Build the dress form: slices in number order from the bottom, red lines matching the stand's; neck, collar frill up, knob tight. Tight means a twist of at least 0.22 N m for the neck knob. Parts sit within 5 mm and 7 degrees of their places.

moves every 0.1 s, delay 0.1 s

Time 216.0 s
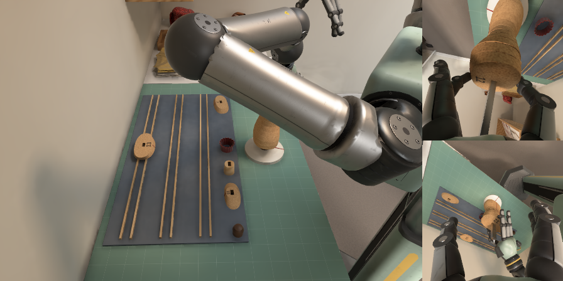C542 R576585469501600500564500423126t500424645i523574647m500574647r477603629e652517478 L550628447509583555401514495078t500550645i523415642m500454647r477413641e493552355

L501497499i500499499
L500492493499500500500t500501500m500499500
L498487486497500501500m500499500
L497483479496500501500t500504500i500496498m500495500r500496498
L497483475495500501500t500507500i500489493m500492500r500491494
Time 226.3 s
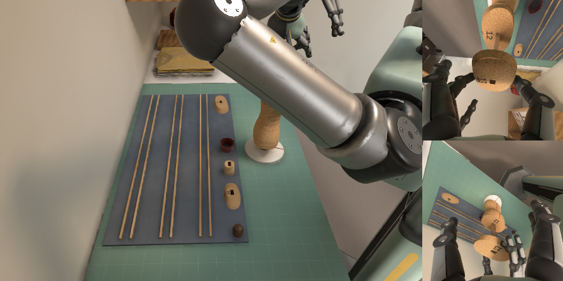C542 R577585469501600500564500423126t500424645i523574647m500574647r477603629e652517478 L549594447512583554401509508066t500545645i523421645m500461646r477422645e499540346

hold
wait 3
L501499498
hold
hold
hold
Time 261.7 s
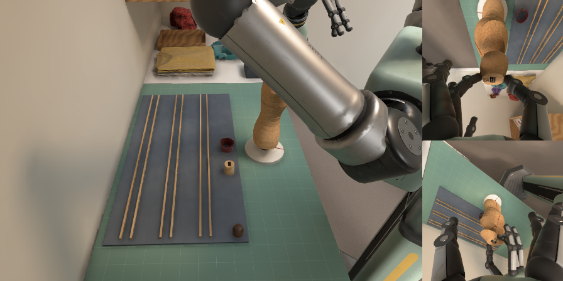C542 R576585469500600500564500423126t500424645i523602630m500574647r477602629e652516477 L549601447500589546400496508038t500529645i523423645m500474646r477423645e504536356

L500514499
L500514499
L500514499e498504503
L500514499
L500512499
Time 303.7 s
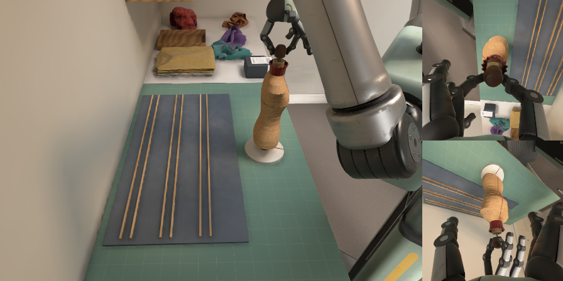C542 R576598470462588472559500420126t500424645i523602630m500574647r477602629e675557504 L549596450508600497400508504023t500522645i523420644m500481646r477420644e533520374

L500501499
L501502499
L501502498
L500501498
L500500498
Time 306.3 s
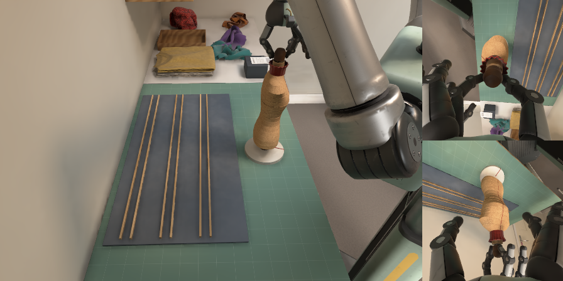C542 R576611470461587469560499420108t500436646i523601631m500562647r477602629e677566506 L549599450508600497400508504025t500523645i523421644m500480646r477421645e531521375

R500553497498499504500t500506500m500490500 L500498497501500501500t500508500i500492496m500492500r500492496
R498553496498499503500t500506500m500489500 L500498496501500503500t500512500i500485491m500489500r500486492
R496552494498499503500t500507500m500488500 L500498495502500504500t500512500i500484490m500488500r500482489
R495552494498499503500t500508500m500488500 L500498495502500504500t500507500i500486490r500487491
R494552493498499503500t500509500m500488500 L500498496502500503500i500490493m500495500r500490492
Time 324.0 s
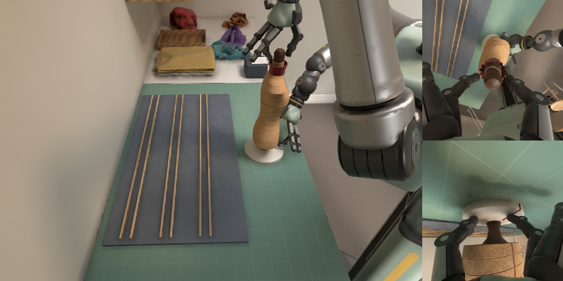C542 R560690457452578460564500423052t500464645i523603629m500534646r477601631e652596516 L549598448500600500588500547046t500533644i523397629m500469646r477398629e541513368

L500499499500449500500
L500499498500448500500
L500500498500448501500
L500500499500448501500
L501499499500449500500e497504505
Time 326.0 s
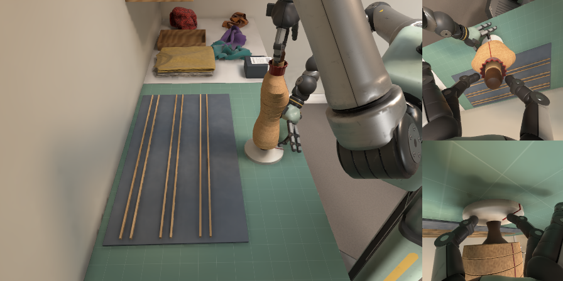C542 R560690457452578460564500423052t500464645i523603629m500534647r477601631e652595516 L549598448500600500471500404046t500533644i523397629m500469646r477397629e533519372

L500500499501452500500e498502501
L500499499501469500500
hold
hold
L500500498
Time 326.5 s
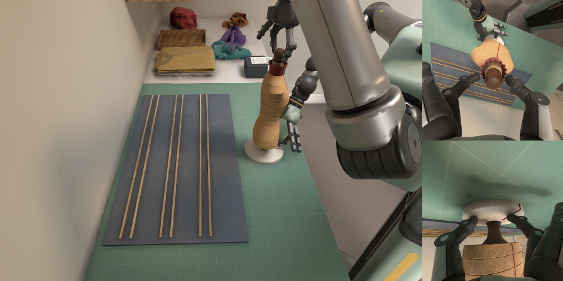C542 R560690457452578460564500423052t500464645i523603629m500534647r477601631e652596516 L549598448500600501527501404046t500533644i523397629m500469646r477397629e532520373

Lt500499500m500501500
L500501498t500496500m500504500
Rt500500501 L499501497t500492500m500508500
Lt500489500m500510500
Lt500489500m500511500
Rm500502500 Lt500494499i500502502m500509498r500502502
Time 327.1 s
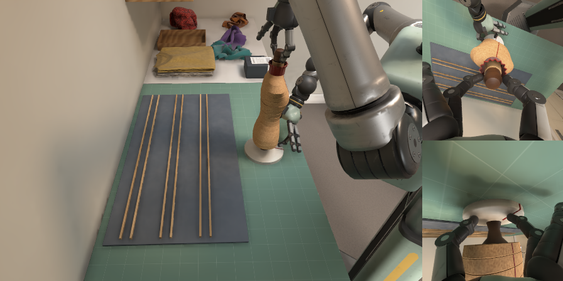C542 R560690457452578460564500423052t500464645i523603629m500534647r477601631e652596516 L549598448500600501527501404033t500527645i523397629m500475646r477397629e531520372

L500500499500503500500t500485495i500506505m500523491r500505505
L500500499500521500500t500476489m500536481r500506505
Rt500499500 L500499498500541500500t500474488i500506505m500537479r500506505
L500499498500550500500t500473488i500506505m500538479r500506505e513490495
L500498498500552500500i500507505r500506505
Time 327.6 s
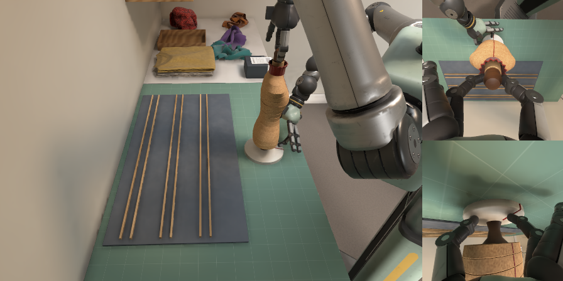C542 R560690457452578461564500423052t500465645i523603629m500535647r477601631e652596516 L549599448500600500495500400024t500522644i523403634m500480645r477403634e532519372

L500498498500551500500i500507505r500507505
L500498498500552500500i500506504e515491495
Rt500499500 L500498497500551500500i500506504
L500498497500552500500r500503502
L500499497499552500500
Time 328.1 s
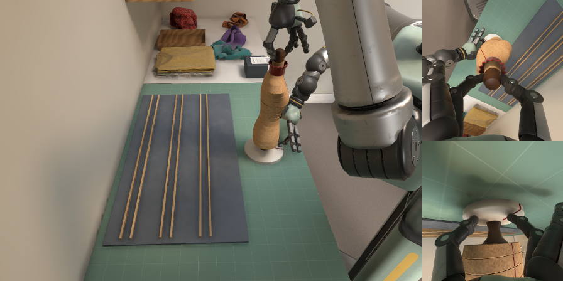C542 R560690457452578461564500423052t500465645i523603629m500534646r477601631e652596516 L549599448500600501414500448023t500521644i523412641m500480645r477411640e540514368

L499498497499551500500
L499498497500552500500
Rm500501501 L499498497500552500500e505498499
L499498497500552500500e500501501
Rt500499500 L499498497500552500500e500500501
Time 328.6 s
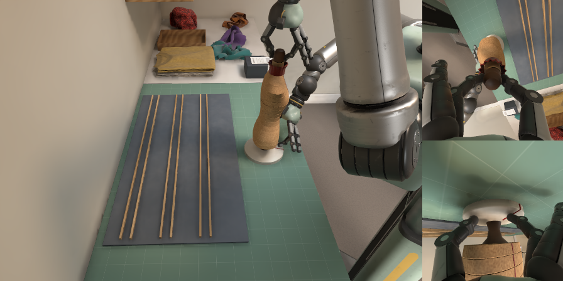C542 R560690457452578460564500423052t500464645i523603629m500534647r477601631e652596516 L549599448500600500414500552023t500521644i523415642m500480645r477413641e545511366

L498498497501552500500e501499500
L498498497501552500500e500500501
Rm500501500 L498498497501552500500e500501501
Rt500499500 L498498498500551500500e501500501
L498498498500551500500e502500501
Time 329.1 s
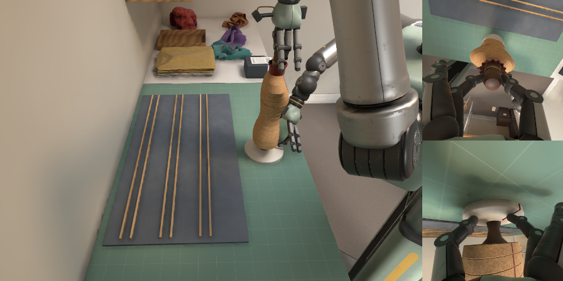C542 R560690457452578460564500423052t500464645i523603629m500534647r477601631e652595516 L549599448500600500487500599023t500521644i523415642m500480645r477413641e545511366

L498498498501551500500e500501501
L498498498501552500500e499501501
L498498498501551500500e500500501
L498498499501551500500e501500501
L498498499500551500500e500500501
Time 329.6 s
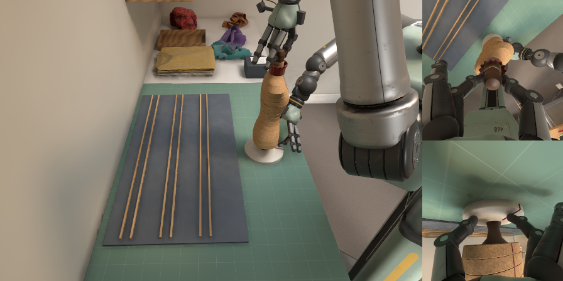C542 R560690457452578460564500423052t500464645i523603629m500534646r477601631e652596516 L549599448500600500581500559023t500521644i523415642m500481645r477413641e545511366

L498498499500552499500e500501502
Rt500500501m500502501 L498498499500551499500e502499500
L498498499501551500500
L499498499501547500500
L499498499500530499500
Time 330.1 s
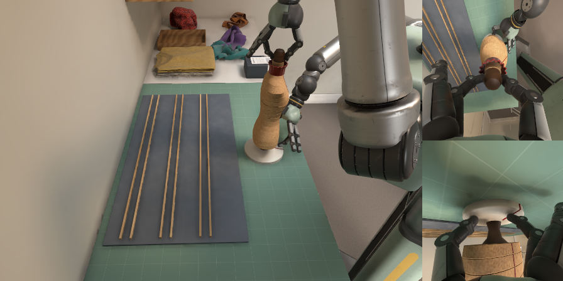C542 R560690457452578460564500423052t500464645i523603629m500534647r477601631e652595516 L549599448499600500594501466023t500521644i523415642m500481645r477413641e547510366

L499498499500511499500
hold
hold
Lt500486495m500521492
Lt500501500m500501500
Lm500499500
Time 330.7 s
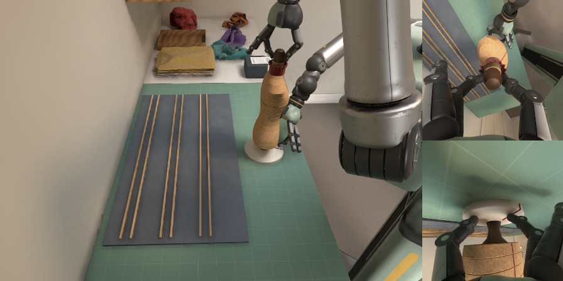C542 R560690457452578461564500423052t500464645i523603629m500534647r477601631e652595516 L549599448500600500586500449024t500522644i523415642m500480646r477413641e549509365

hold
Rt500500499 Lt500499500
Lt500500499m500499500
Rm500501500 Lt500504500i500499499m500495500r500499499
Lt500508499i500491494m500490500r500492494
Lt500509500i500490493r500491494
Lt500506500i500489492m500495500r500489492
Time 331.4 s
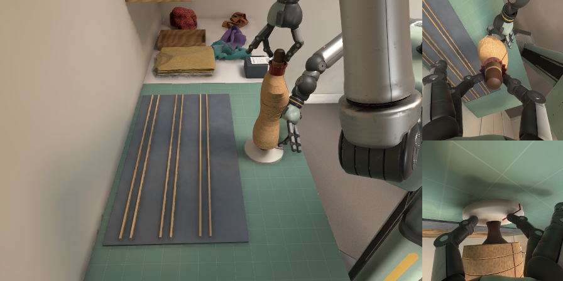C542 R560690457452578460564500423052t500464644i523603629m500534646r477601631e652595516 L549598448500600500587500450036t500528645i523413641m500474646r477412640e549509365

Rt500500501 Lt500502500i500490492r500491493
Li500492493
hold
Lr500497497
L500499498500488500500i500498499
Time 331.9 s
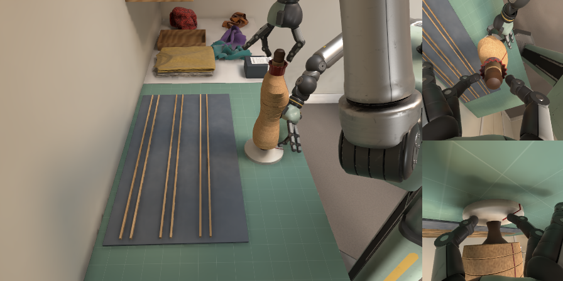C542 R560690457452578460564500423052t500464645i523603629m500534646r477601631e652595516 L549598448500600500587500450046t500533645i523399630m500470646r477399631e549509365

L500499498500467500500
L500500499500454500500r500497497
L500500499500450501500
L500499499500449501500
L501499499500449500500
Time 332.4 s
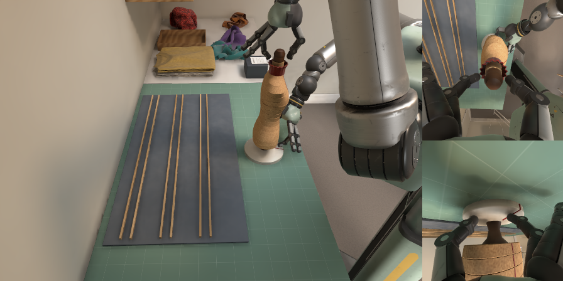C542 R560690457452578461564500423052t500464645i523603629m500534646r477601631e652595516 L549598448500600500600500500046t500533645i523397629m500470646r477400632e544512367

L500500499500449500500
L500500498500449501500
Rm500500501 L500499498500449501500
L500499499500448500500
L500499499500448500500
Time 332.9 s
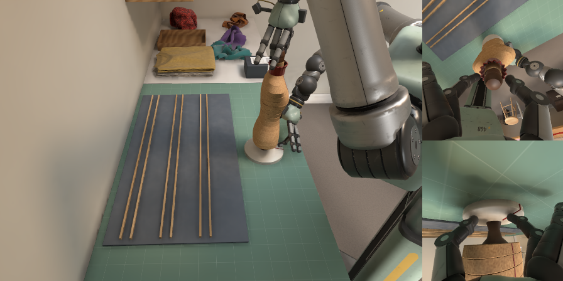C542 R560690457452578461564500423052t500464645i523603629m500534647r477601631e652595516 L549598448500600500548500588046t500533645i523397629m500470646r477400632e536516370

L500500499500448501500
L501500498500449500500e497504504
L501499498500448500500e500501501
L500499498500449500500e502500501
L500500499500449500500e501500502
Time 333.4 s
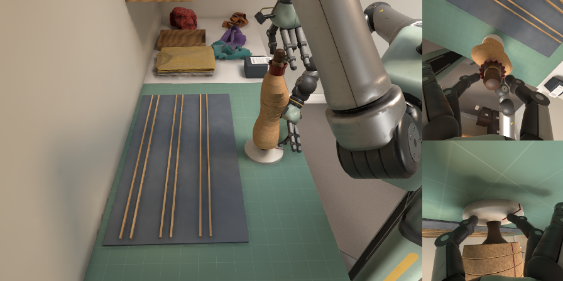C542 R560690457452578460564500423052t500464645i523603629m500534647r477601631e652595516 L549598448500600500462500592046t500533645i523397629m500470646r477400632e532519372

Rt500501500 L500500499500449500500e500501502
L500500499500449500500e501500501
L500500498500448500500e500501502
L500499498500448500500e501500502
Rm500501500 L500499498500448500500e501500501
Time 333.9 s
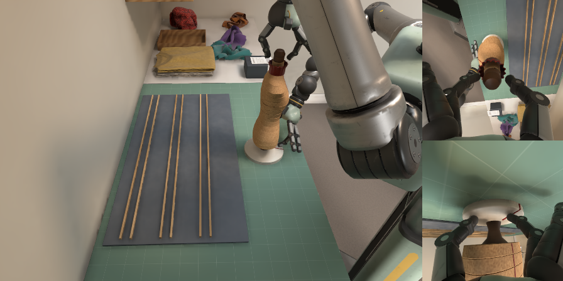C542 R560690457452578460564500423052t500464645i523603629m500534647r477601631e652595516 L549598448500600500401500510046t500533645i523397629m500470646r477400632e532519372

L500499498500448500500e500501502
L500500498500448500500e501500502
L500500499500448500500e500501502
L500499498500448500500e501500502
L500499498500448500500e501500501
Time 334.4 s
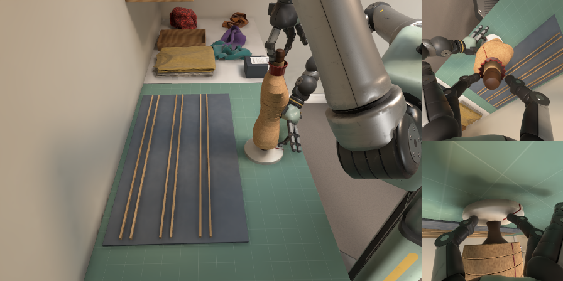C542 R560690457452578460564500423052t500464645i523603629m500534647r477601631e652596516 L549598448500600500437500423046t500533645i523397629m500470646r477400632e532519372

L500499498500448500500e500501502
Rm500499500 L500500499500448500500e499502503
L500500499500460501500e501500501
L500500498500482500500
hold
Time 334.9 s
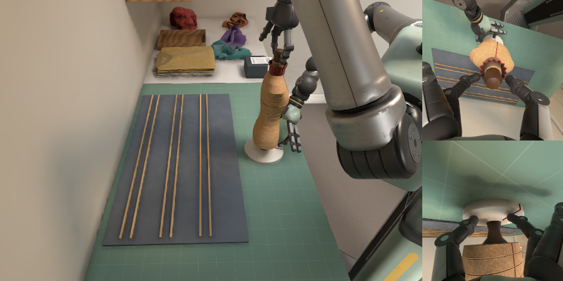C542 R560690457452578460564500423052t500464645i523603629m500534647r477601631e652595516 L549598448500600500523500403046t500533645i523397629m500470646r477400632e532519372

hold
hold
L500499499t500497500m500503500r500497497
Lt500494500m500506500
Lt500490500m500509500
Lt500489500m500511500r500497497
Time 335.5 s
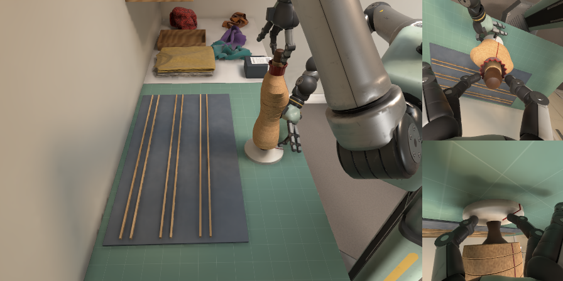C542 R560690457452578461564500423052t500464645i523603629m500534647r477601631e652596516 L549598448500600500526500403041t500531645i523397629m500472646r477400632e532519372

Lt500498500m500503500
Lt500490497i500502502m500516495r500499499
Lt500480492i500505504m500530486r500502501
Lt500473488i500507506m500538479r500504504
Li500506505r500505504
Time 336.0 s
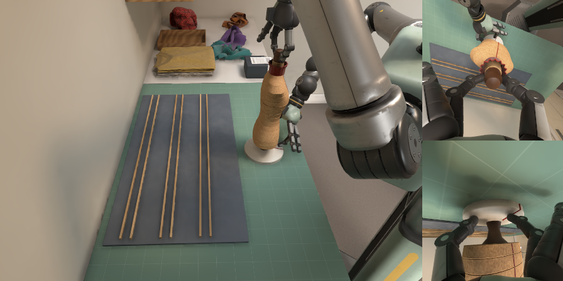C542 R560690457452578461564500423052t500464645i523603629m500534646r477601631e652596516 L549598448500600500526500403026t500524644i523398630m500480646r477401633e532519372

Lt500473488i500506505m500538479r500504503
Li500506505r500504503
Li500506504r500504503
L500498499501511500500
L500498499501532500500i500503502e510493496
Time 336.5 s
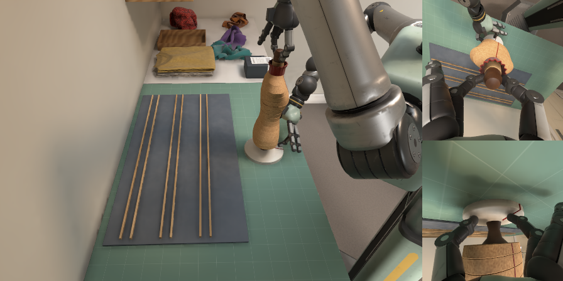C542 R560690457452578461564500423052t500464645i523603629m500534646r477601631e652596516 L549599448500600500526500403024t500522644i523409638m500481646r477409639e532519372

L500498498500547500500i500505503
L500498498500551500500
L500498498500552500500
L500498498500552500500e515490495
L500498498500552500500i500502501
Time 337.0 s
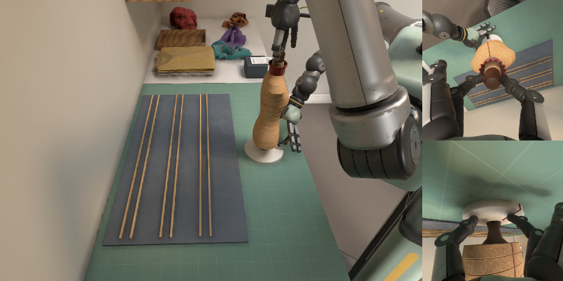C542 R560690457452578460564500423052t500464645i523603629m500534646r477601631e652596516 L549599448500600500457500410024t500522644i523414642m500480646r477411640e537516369

L500498498500551500500
L500498497500552500500e515493495
Rm500498501 L500498497500551499500i500502501m500539478
L499498497500552499500e507497498
L499498497500553500500e502500500
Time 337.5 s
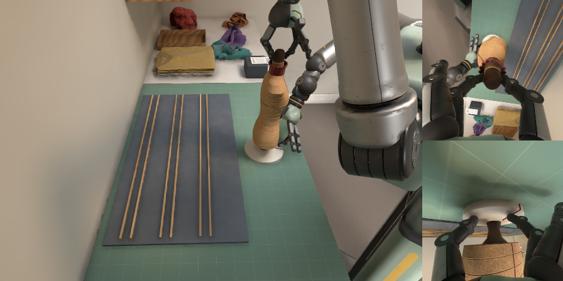C542 R560690457452578460564500423052t500464645i523603629m500534647r477601631e652595516 L549599448500600500400500495024t500522644i523417643m500480646r477411640e545511367

Rt500501499m500499500 L499498497501551500500e500501501
L499498497500551500500e500500501
L499498497500551500500i500502501e501500501
Rt500501500 L499498498500551499500e501500501
L498498498500551499500e500501501
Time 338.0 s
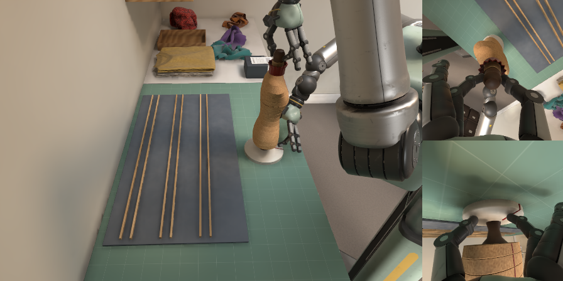C542 R560690457452578460564500423052t500464644i523603629m500534647r477601631e652595516 L549599448500600500442500581024t500522644i523418644m500480646r477411640e545511366

L498498497500551500500e500501501
L498498498500552500500e501500501
L498498498500552500500e501500501
L498498498501551500500e499500501
L498498498500552500500e500500501
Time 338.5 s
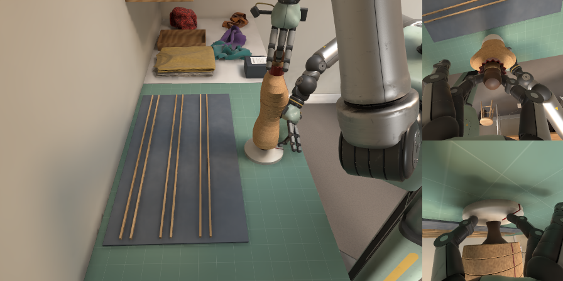C542 R560690457452578460564500423052t500464645i523603629m500534647r477601631e652596516 L549599448500600500526500597024t500522644i523419644m500480646r477411640e545511366

L498498498500551500500e501500502
L498498499500551500500e501501501
L498498499500552499500e500501501
Rt500502501 L498498499500552499500e500500501
L498498499501551500500e502499501
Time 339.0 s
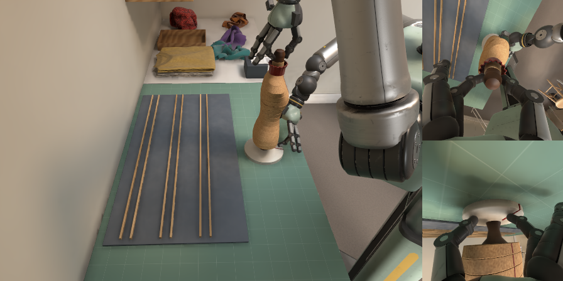C542 R560690457452578460564500423052t500464645i523603629m500534647r477601631e652596516 L549599448500600500597500522024t500522644i523419644m500480646r477411640e545511366

L499498499501551500500
L499498499500541500500
Rm500499500 L499498499500520500500
hold
hold
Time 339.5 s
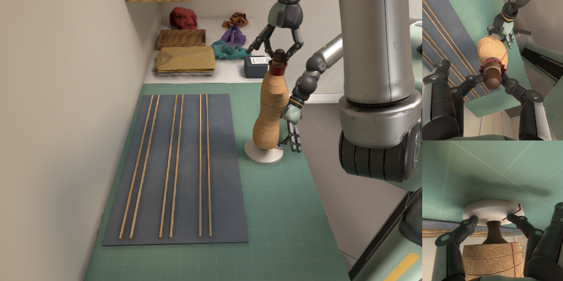C542 R560690457452578461564500423052t500465645i523603629m500534647r477601631e652595516 L549599448500600500586500449024t500522644i523419644m500480646r477411640e548510365

Rt500501500 Lt500480492m500531485
Lt500493498m500511497
Lt500501500m500500501
Lm500499500
Lt500500499
Lm500499499
Lt500501499m500498499
Lt500506500i500493496m500492500r500496497
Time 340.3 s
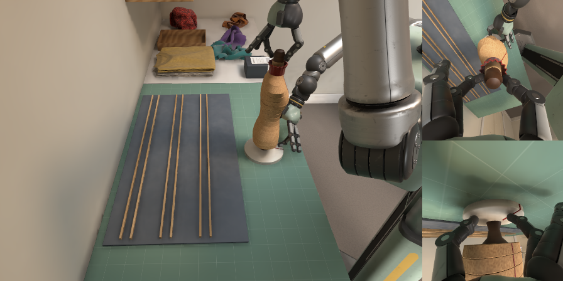C542 R560690457452578461564500423052t500465645i523603629m500534647r477601631e652595516 L549598448500600500586500449029t500525644i523419644m500478646r477411640e548510365

Lt500509500i500487492m500491500r500491493
Rt500501499 Lt500508501i500487492
Lt500504501i500488491r500494495
Lt500501501i500490492
Rt500501500 Li500492493r500496497
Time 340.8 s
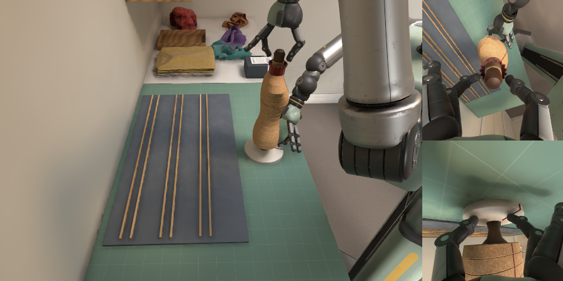C542 R560690457452578461564500423052t500464645i523603629m500534647r477601631e652595516 L549598448500600500586500450045t500533644i523407637m500470646r477406636e548510365

Lm500500501r500495496
L500499498500497500500i500497498
L500499499500478500500r500496497
L500499499500459500500r500496497
Rm500499500 L500500499500451500500r500496497
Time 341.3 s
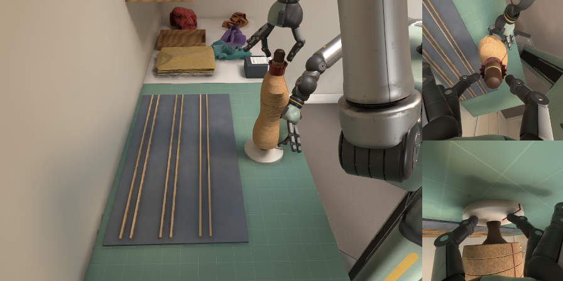C542 R560690457452578460564500423052t500464645i523603629m500534646r477601631e652595516 L549598448500600500593500463047t500533645i523397629m500469647r477403634e547510366

L500500499500448501500r500496496
L500499498500447501500
L500499498500448500500
L500499499500449500500
L500499499500448501500
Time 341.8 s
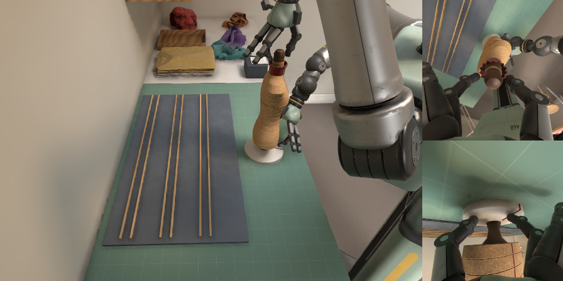C542 R560690457452578460564500423052t500464645i523603629m500534646r477601631e652595516 L549598448500600500584500555046t500533645i523398629m500469647r477398630e539514368

L500499499500448501500
L501500498500449500500
L501500498500448500500
L500500499500449501500e497504504
L500499499500448501500e501500502
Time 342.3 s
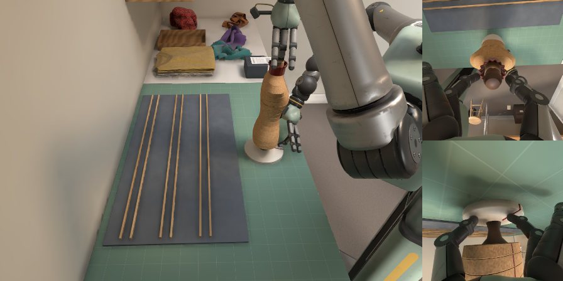C542 R560690457452578460564500423052t500464645i523603629m500534646r477601631e652595516 L549598448500600500501500600046t500533645i523398629m500469647r477398629e532519372

Rt500501501 L501499498500448500500e502500501
L500500499500448500500e501500501
L499500498500448500500e500501502
L500499498500448500500e501500501
L500499498500449500500e500501501
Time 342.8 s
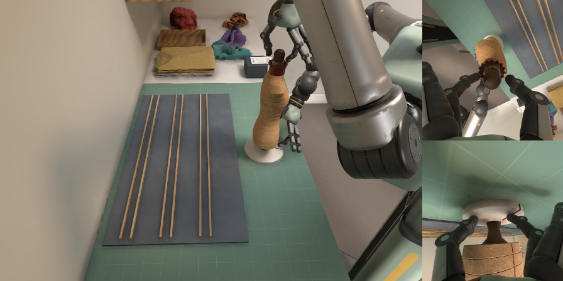C542 R560690457452578461564500423052t500464645i523603629m500534646r477601631e652595516 L549598448500600500422500563046t500533645i523398629m500469647r477398629e532519372

L500499499500448500500e500501502
L500500499500448500500e501500501
L500500498500448500500e500501502
L500500498500448500500e500500501
L500499499500449500500e500501501
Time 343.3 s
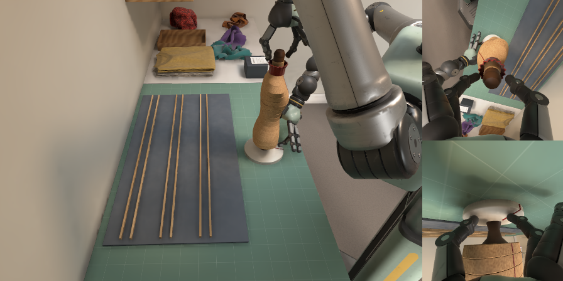C542 R560690457452578461564501423052t500465645i523603629m500534646r477601631e652596516 L549598448500600500404500471046t500533645i523398629m500469647r477398629e532519372

Rm500498501 L500499498500448501500e500501501
Rt500500499 L500500498500448501500e501500501
L500500498500447500500e499501501
L500499499500448500500e500500500
Rm500499500 L500499499501452500500e499502502
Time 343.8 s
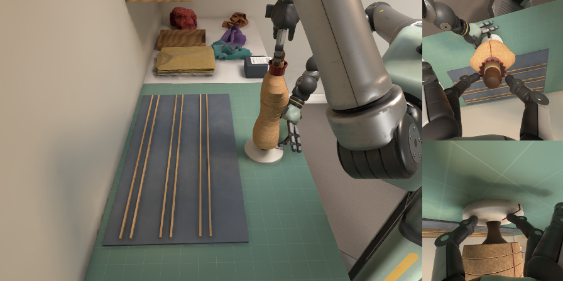C542 R560690457452578460564500423052t500464645i523603629m500534647r477601631e652595516 L549598448500600500472500404046t500533645i523398629m500469647r477398629e532519372

Rt500501500 L500500498500470500500
L500500498500490500500
hold
hold
Lt500498500m500502500
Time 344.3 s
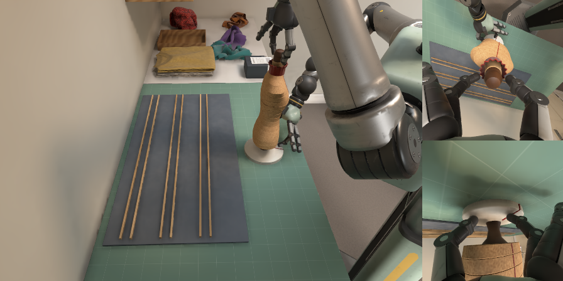C542 R560690457453578460564500423052t500464645i523603629m500534647r477601631e652596516 L549598448500600500527500404046t500533645i523398629m500469647r477398629e531520373

Rm500499500 Lt500494500m500506500
R501504499 Lt500491500m500509500
Rt500502501m500500501 Lt500489500m500511500
Lt500497499m500505499
L500500499500504500500t500488496i500502502m500518494r500503503
L500500499500522500500t500479491i500505504m500532485r500505504
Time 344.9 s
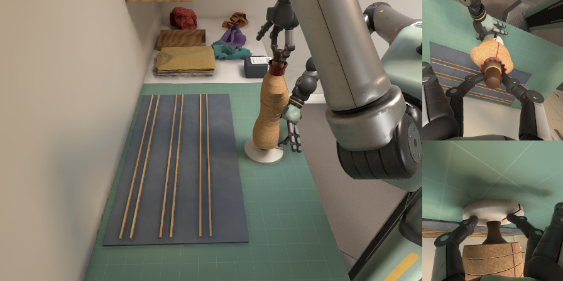C542 R560690457452578460564500423052t500464645i523603629m500534647r477601631e652596516 L549598448500600500527500404029t500525645i523398629m500478647r477398629e531520373

Rm500499500 L500500498500541500500t500472487i500508506m500540477r500506505
Rm500499500 L500499498500550500500i500507505m500538479r500506505e512490494
L500499498500552499500t500473488i500506505m500539478r500506505
L500498498500552499500i500507504r500507505
L500498498500552500500i500507504r500507504e515491494
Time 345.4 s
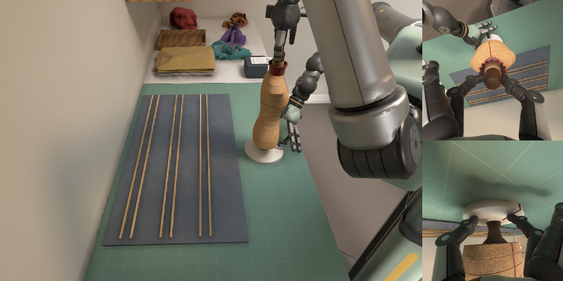C542 R560690457452578460564500423052t500465645i523603629m500534647r477601631e652595516 L549599448500600500457500410024t500522644i523406636m500481646r477405635e536516370

Rt500501500m500499500 L500499498501552500500i500507504r500507504
Rt500500499 L500498498500552500500i500507504r500507504
L499498498500553500500i500507504r500507504e517492496
Rm500499500 L500499498500551500500i500507504r500507504
R501504498 L499498497500552499500i500505502r500506503e508497498
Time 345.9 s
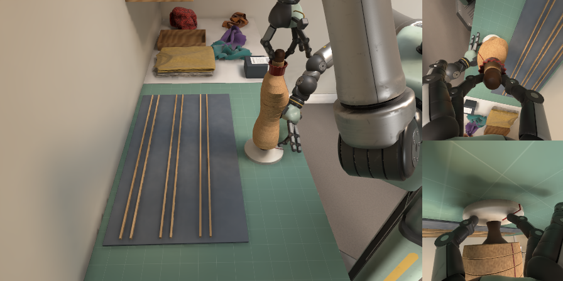C542 R560690457452578460564500423052t500465645i523603629m500534647r477601631e652596516 L549599448500600500403500477024t500522644i523416642m500480646r477415641e543512367

Rt500501500 L499498497500552499500e501500501
Rt500501501 L499499497500553500500e499501501
L499498497501552500500e501500501
L499498498500552500500e501500501
L499498498500552500500e500500502
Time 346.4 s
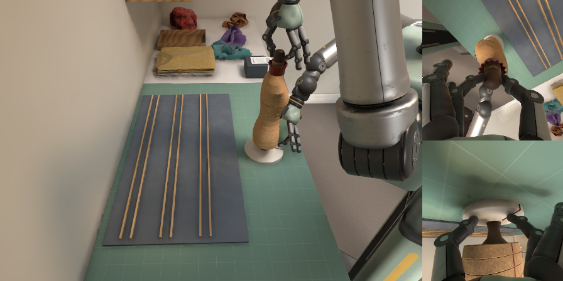C542 R560690457452578460564500423052t500464645i523603629m500534646r477601631e652596516 L549599448500600500434500575024t500522644i523422645m500480646r477421645e545511366

L499498498500552500500e500500502
L499498499501549500500
L499498499501530500500
L499497499501511500500
hold
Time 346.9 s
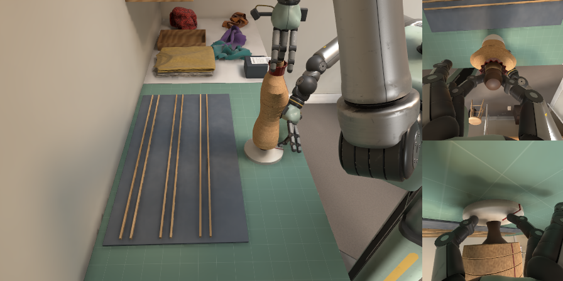C542 R560690457452578461564500423052t500464645i523603629m500534646r477601631e652596516 L549599448500600500513500599020t500520644i523422645m500483645r477421645e546510366

hold
R501504499500500499500 Lt500481492m500530485r500501500
Lt500493498m500511497
Lt500499500m500501500r500499500
Lt500500499m500500499r500499500
Lm500500499
Lt500499499
